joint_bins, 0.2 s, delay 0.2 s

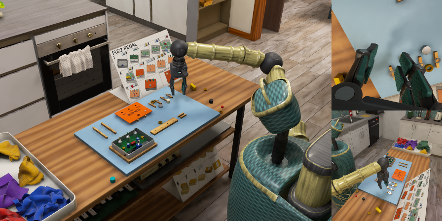R joints 118 40 84 95 -67 -100 -89, 731 -157 95, 0 0 -100, 57 82 0, 44. Torso joints 281. Base. Camera -418 999 1080, 60 -56 -57, -68 -73 0

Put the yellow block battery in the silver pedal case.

131 137 118 120 125 129 90 101 128 128 128 128
